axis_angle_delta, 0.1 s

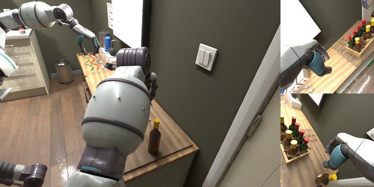R 763 35 1014, 4 4 -100, 63 78 6, 35, tips 22 30 153, 30 85 155, 6 85 155. L 492 520 1066, 1 0 -100, -100 2 -1, 32, tips 21 -31 153, 30 -84 155, 6 -84 154. Base. Camera 637 -504 1397, 16 83 -54, 99 -17 4

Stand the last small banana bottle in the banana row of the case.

right position: 1.7 -4.4 -0.4; rotation: -0.07 0.26 -0.96 0.7; thumb: 0.0 0.0 0.0; index: 0.0 -0.1 0.0; middle: 0.0 -0.1 0.0
left position: 0.0 0.0 0.0; rotation: 0.77 0.62 0.11 0.1; gripper: 3.3; thumb: 0.0 0.0 0.0; index: 0.0 0.0 0.0; middle: 0.0 0.0 0.0
base: 0.0 0.0 0.0
